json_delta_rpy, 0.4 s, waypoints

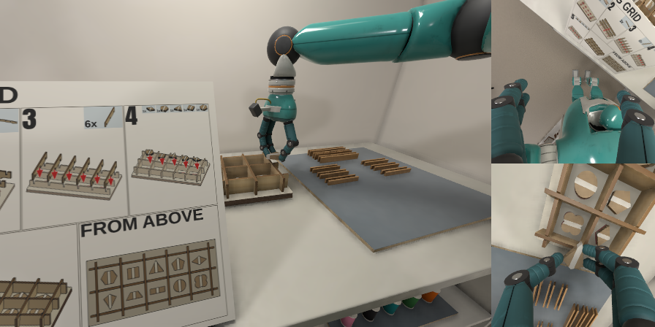R 412 -428 94, 0 0 -100, 98 -17 0, 27, tips 0 -23 145, 12 20 146, -12 21 146. L 338 154 454, 0 0 -100, 0 -100 0, 126, tips 0 75 145, 12 -74 147, -12 -74 147. Base. Head -46 25. Camera 171 -66 264, 63 -65 -42, -72 -70 0

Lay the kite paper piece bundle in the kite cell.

{"right": {"position": {"x": 44.2, "y": 64.4, "z": 0.5}, "rotation": {"roll": 0.1, "pitch": 0.2, "yaw": 24.9}, "grip": 0.09, "thumb": {"thumb_x": 0.0, "thumb_y": 3.3, "thumb_z": -1.0}, "index": {"index_x": 0.0, "index_y": -3.4, "index_z": -0.5}, "middle": {"middle_x": 0.0, "middle_y": -2.8, "middle_z": -0.8}}, "left": {"position": {"x": -0.1, "y": 0.1, "z": 0.0}}, "head": {"pan": 0.1, "tilt": 0.0}}
